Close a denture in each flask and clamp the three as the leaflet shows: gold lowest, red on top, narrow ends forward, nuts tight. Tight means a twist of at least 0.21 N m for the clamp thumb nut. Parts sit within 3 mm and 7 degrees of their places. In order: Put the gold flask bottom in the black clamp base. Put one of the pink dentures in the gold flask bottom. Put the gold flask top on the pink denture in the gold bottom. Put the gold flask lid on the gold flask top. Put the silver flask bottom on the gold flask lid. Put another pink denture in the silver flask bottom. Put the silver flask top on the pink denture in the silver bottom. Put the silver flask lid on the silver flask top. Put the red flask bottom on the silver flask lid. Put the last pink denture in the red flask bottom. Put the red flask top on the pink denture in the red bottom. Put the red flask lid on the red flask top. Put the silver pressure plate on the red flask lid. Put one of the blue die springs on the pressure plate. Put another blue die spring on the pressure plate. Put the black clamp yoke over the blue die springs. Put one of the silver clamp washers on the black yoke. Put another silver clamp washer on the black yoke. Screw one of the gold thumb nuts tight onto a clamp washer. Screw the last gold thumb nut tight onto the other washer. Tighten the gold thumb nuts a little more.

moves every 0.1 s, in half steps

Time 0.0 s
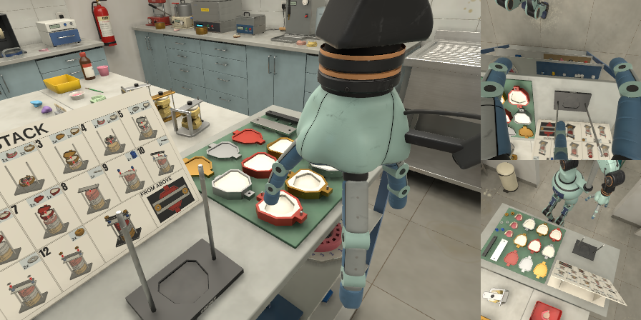C532 R522554311502600501408502461142t500418647i571541647m429541647e605472320

hold
B504500505
B515500517
B530501534
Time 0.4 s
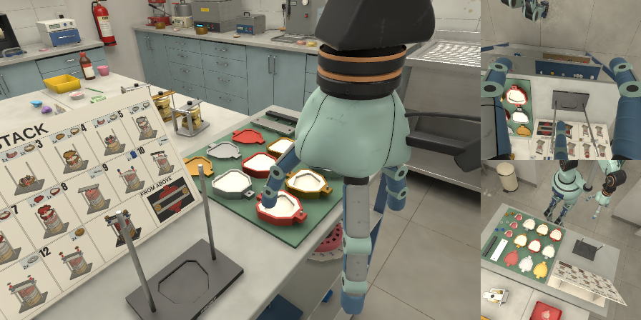C532 R521554309502600501410502457142t500418647i571541647m429541647e604472321

B543502549
B553502559
B559503566
B559503567
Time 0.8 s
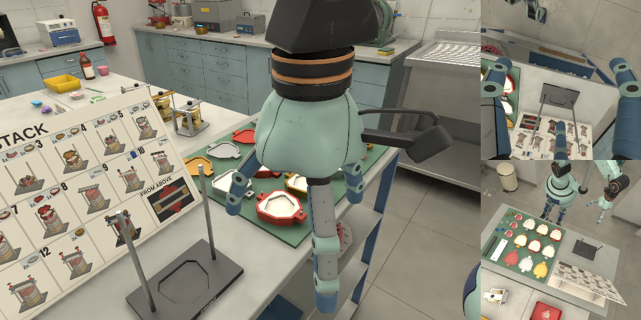C532 R513554310502600501417502444142t500418647i571541647m429541647e592472334

B555503563
B547503554
B535502540
B521501525
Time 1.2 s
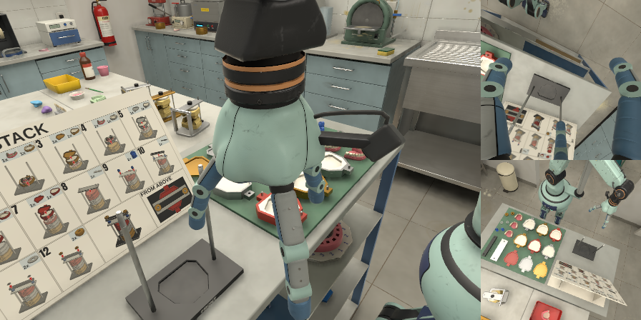C532 R504555308502600501428503430142t500418647i571541647m429541647e579472345

hold
hold
R511504511500502500500t500502500i498499500m502499500 B500500500
R512512534500504500500t500505500i496498500m504498500
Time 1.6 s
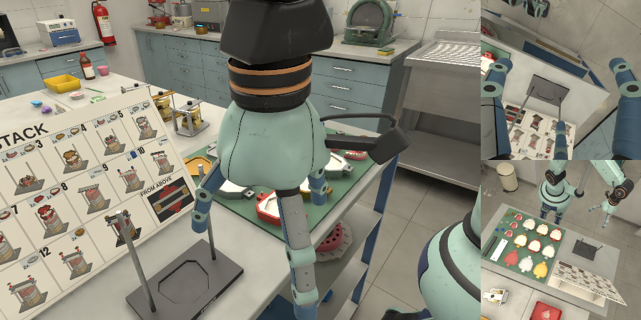C532 R505555308502600501428503430142t500419647i570540647m430540647e578472346

R515522558500508500500i496498500m504498500
R521528571500510500500t500504500i496498500m504498500
R529530576500512502500t500502501i497498501m503498501
R530530582500512502500t500513503i482489504m518489504
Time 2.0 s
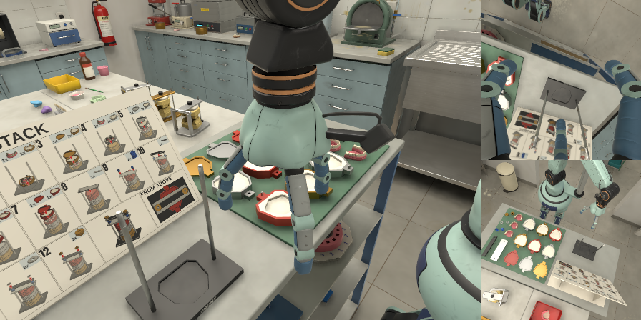C532 R510562324501600501423501436134t500424647i565537647m435537647e585470352

R529530588502512500500t500503501i495497501m505497501
R527530590502512500500t500513502i482490502m518490502
R527530588502512500500t500498499i502501499m498501499
R528532586502512500500t500494498i509505497m491505497
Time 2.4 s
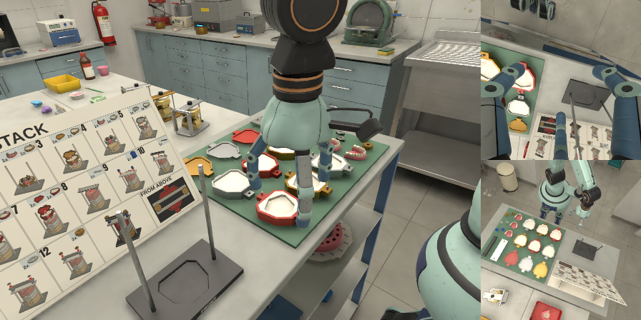C532 R516568344501600501418501443110t500433649i553530650m447530650e592468357

R528532586500512500500t500491497i513508497m487508497
R530530586500514500500
R531530589502514500500
R530530586502512500500
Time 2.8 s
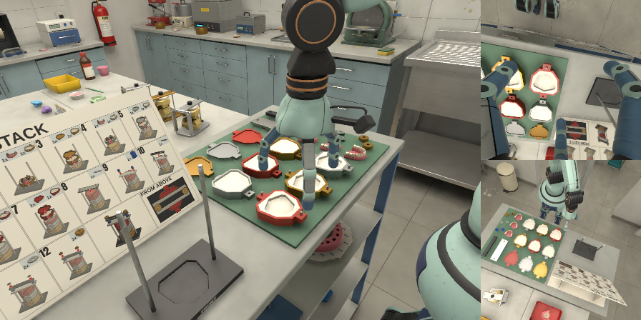C532 R522574361501600500413500451132t500426647i564537647m436537647e596467359

R528532586502512500500
R527532588502512500500
R527532588502512500500
R529532588502512500500
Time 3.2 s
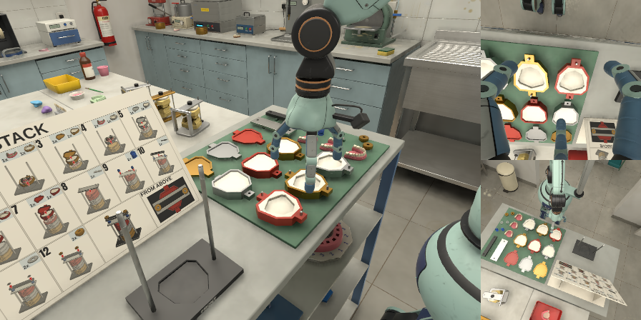C532 R529582382500600499408500460132t500426646i564537647m436537647e596468361

R529534588502512500500
R528540584502512500500
R520548565502510500500
R513552542
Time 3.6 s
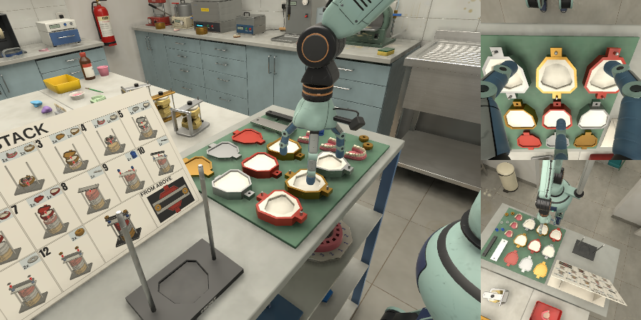C532 R534592398500600499405499468132t500426646i564537647m436537647e590469366

R505544521502502500500
R501530506502502500500
R500514500
hold
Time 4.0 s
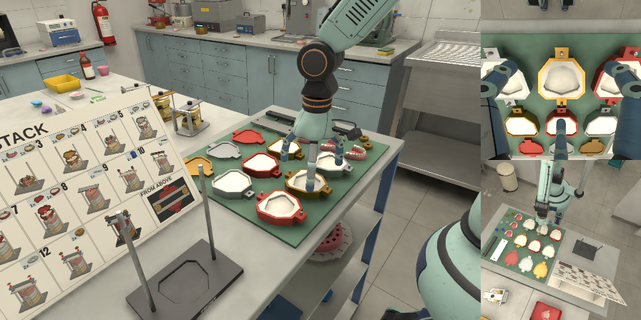C532 R535597400500600500405500468132t500426646i564537647m436537647e586471369

hold
R498506502
R498512502
R498520502
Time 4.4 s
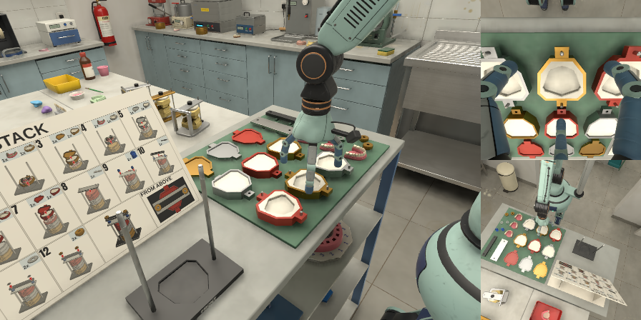C532 R534599400500600500405500468132t500426646i564537647m436537647e585472370

R498526502
R498528502
R498526500
R498522500
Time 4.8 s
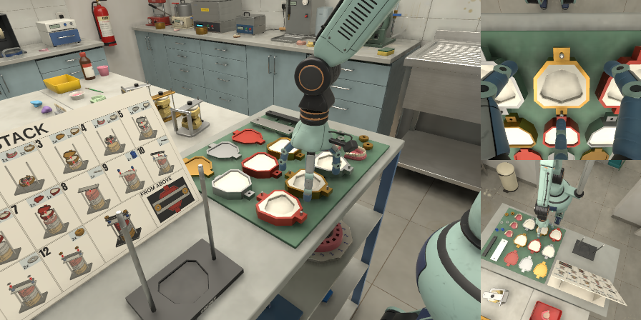C532 R534604400500600500405500468132t500426646i564537647m436537647e581474372

R500520500
R500516500
R500514500
hold
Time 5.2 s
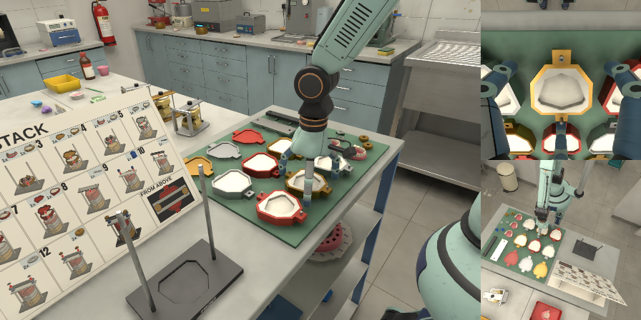C532 R534608400500600500405500468132t500426646i564537647m436537647e578475374

hold
hold
Rt500514500i490494500m510494500
hold
Rt500512500i491494500m509494500
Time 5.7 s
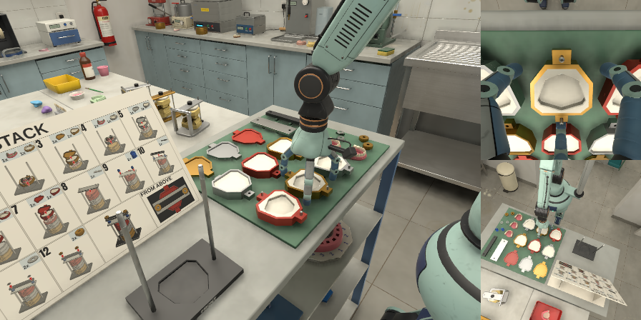C532 R534608400500600500405500468116t500436647i557533647m442534647e578475374

Rt500505500i491494500m498501500
R502500498i490494500
Rt500503500i490495500
Rt500505500i490495500
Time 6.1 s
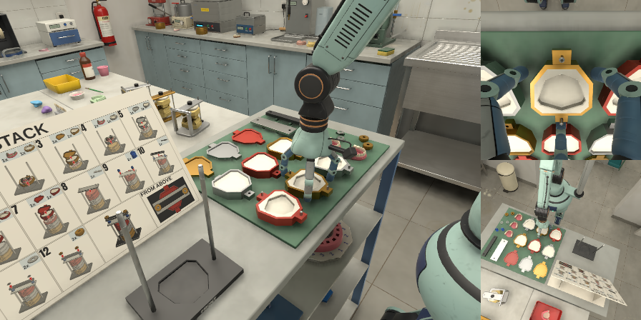C532 R534608400500600500405500468105t500441647i547527647m440535647e578475374

Rt500507500i490494500
Rt500507500i501500500
Rt500506500
Rt500505500
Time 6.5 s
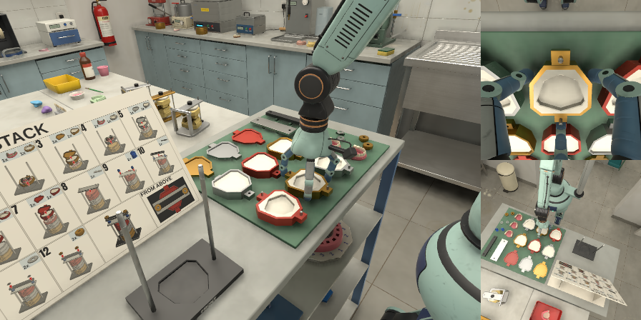C532 R534608400500600500405500468099t500449647i545525647m440535647e578475374

Rt500495500i500500499
Rt500506500i482490497m518490502
Rt500520496i466481490m536479498
Rt500533492i455475481m550471491
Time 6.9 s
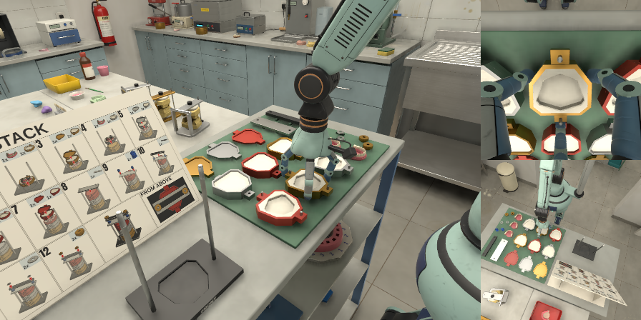C532 R534608400500600500405500468093t500450647i543523646m443532647e578475374

hold
Ri457477482
Ri457478482
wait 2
R500490500
R500480500
R498464500
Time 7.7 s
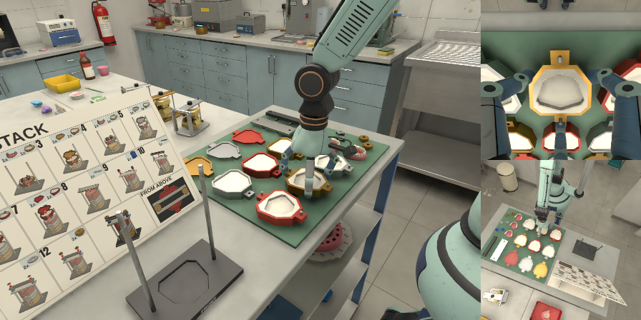C532 R534607400499600500405499468093t500451646i542523646m443532647e579474373

R497450496
R486430486
R473420474
R459420459
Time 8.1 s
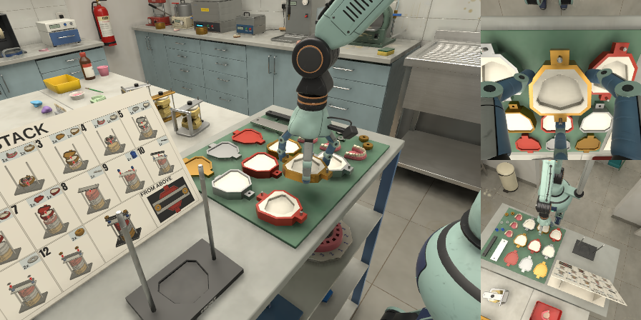C532 R532595398499600500405499468093t500451646i542522646m443532647e587471367

R446422447
R443426442i457479482m549474491
R441426440500500500500
R439426440
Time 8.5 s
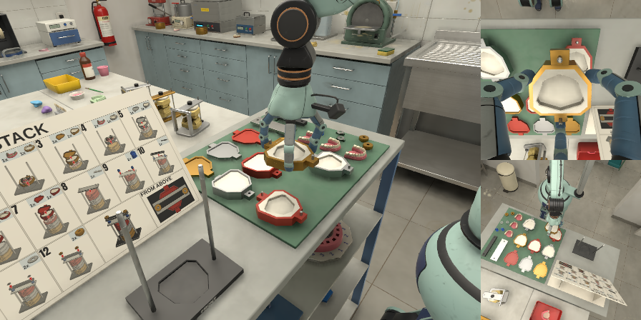C532 R519576385500600501405500469093t500451646i542523646m443533647e590469363

R439426440
R443426440
R447426441
R447426441i456480482
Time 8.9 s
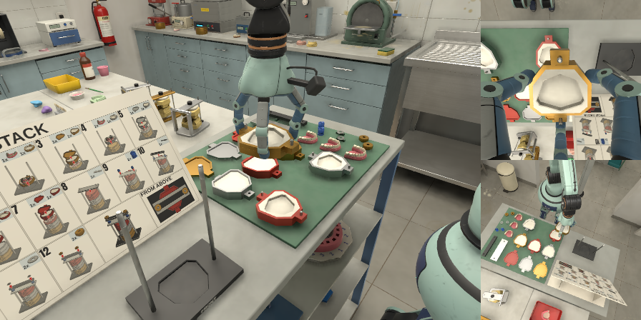C532 R506560372500600501405500469093t500451646i542522646m443533647e588469361

R443428440
R437438436
R432450431
R425468426
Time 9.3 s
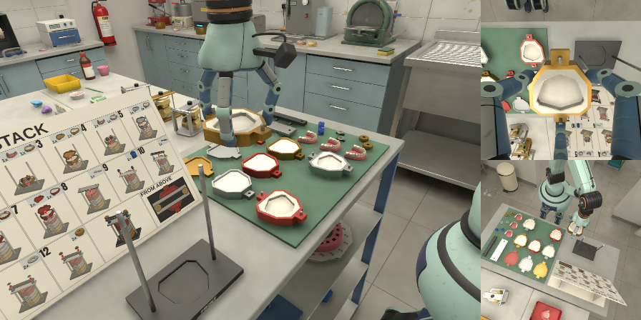C532 R493547358500600501405500469093t500451646i542523646m443533647e579472358

R421486424
R421498424
R427508426500502502500
R441536438
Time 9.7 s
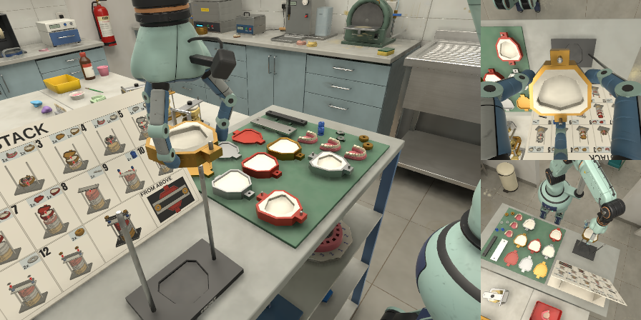C532 R476546341500600501405501469093t500451646i542523646m442533647e562480352

R458568452
R475592477i455481482
R490604497
R500608504
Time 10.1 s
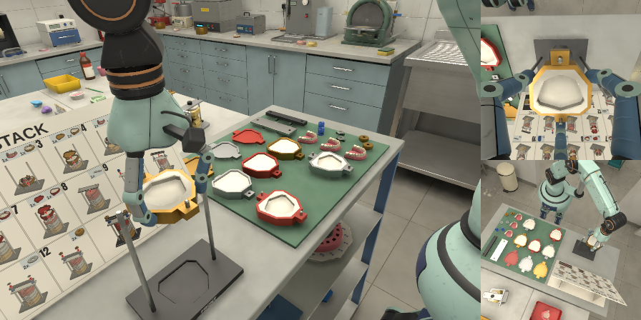C532 R469562335500600501405500469093t500451646i542523646m442533647e553486349

R501610504
R500610502
R500604502
R502592502
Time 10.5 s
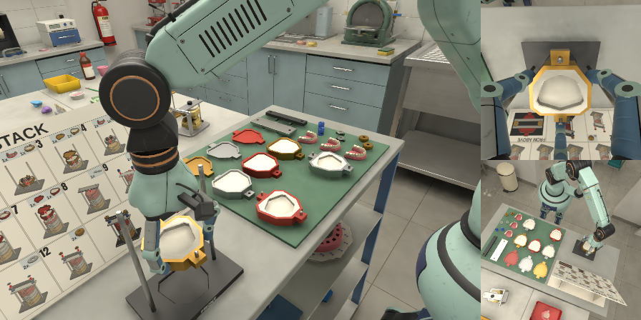C532 R469586335500600501405500469093t500451646i542523646m442533647e547491349

R504574500
R504554500
R502538500
R500524500
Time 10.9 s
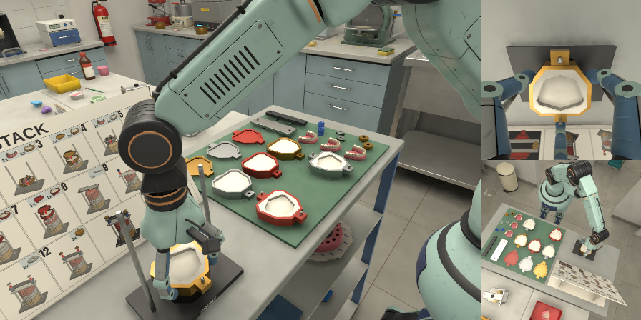C532 R469603335500600501405500469093t500451646i542523646m442533647e543495348

R500512500
hold
hold
R500498500
hold
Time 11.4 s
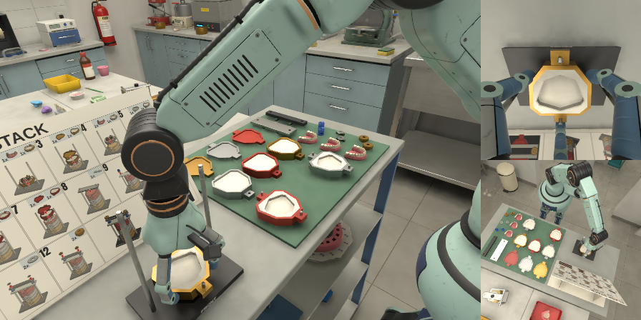C532 R469605335500600501405500469093t500451646i542523646m442533647e542496348

hold
R500498498
R500502498500498500500t500529493i455482482m549474491
R498506500
R500508502
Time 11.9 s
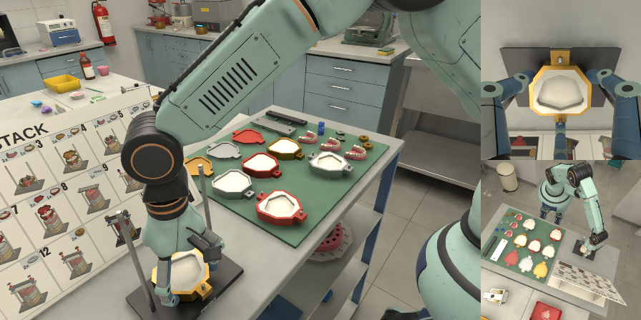C532 R469606335500600501405500469093t500451646i541523646m442533647e542497348

R500510502
R500510500
R500508500
R502508500
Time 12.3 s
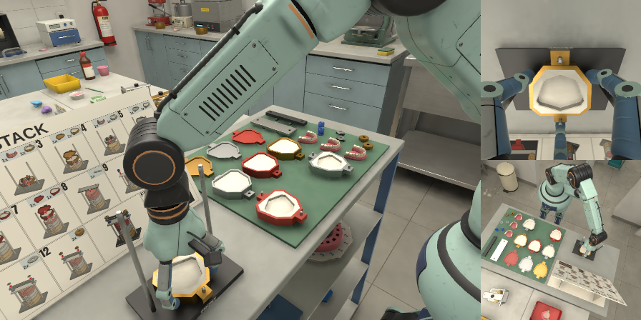C532 R469608335499600501405499469093t500451646i541523646m442533647e541498348

R500506502
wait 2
Rt500523496i464483488m541479496
R500502502t500509499i485494498m516492501
R500500502t500499500i501500500m499500500
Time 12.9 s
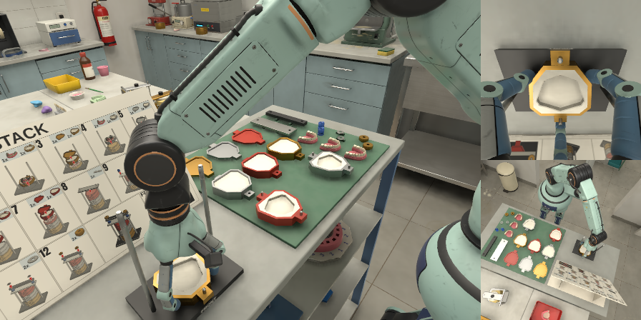C532 R469609335499600500405500469093t500451646i542523646m442533647e541498348

R500498502t500497500i502502500m497501500
R500490502t500495500i503502500m496502500
R500480500t500479500i518511500m488507500
R500464498i521513499m490507500
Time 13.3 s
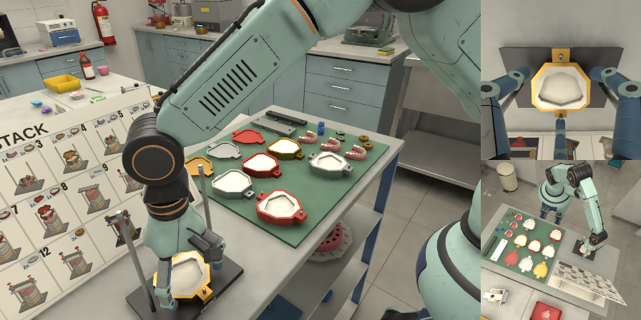C532 R469605335499600501405500469118t500437647i553529647m432538647e542497348

R500446498t500486500i515510500m494504500
R500420500t500497500i504503500m503499500
R498402500m506497500
R498394500i498499500m508496499
